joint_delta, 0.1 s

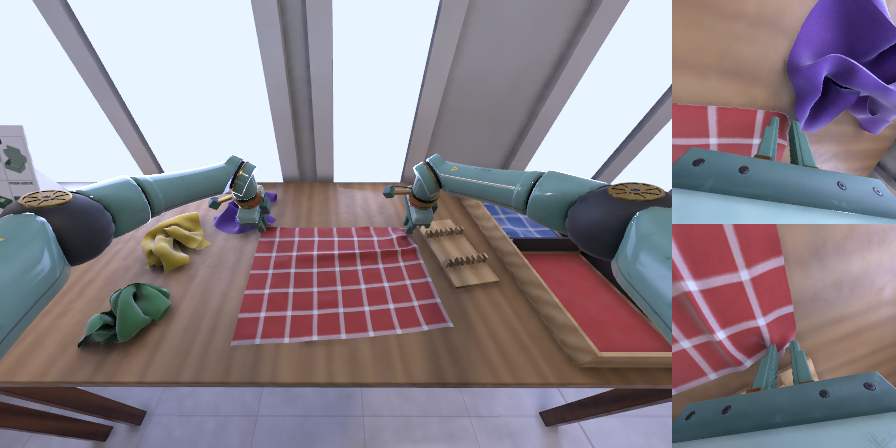R joints 101 23 -109 56 -108 72 -75, 697 -217 36, 25 0 -97, 97 1 25, 18. L joints 99 23 -105 52 -111 74 -78, 703 224 33, 24 0 -97, 97 0 24, 16. Torso joints 237. Base. Head 0 42. Camera 194 0 498, 74 0 -67, 0 -100 0

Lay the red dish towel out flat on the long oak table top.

R524509499520502520498500 L526513497529499522504500 B500500500 E501500
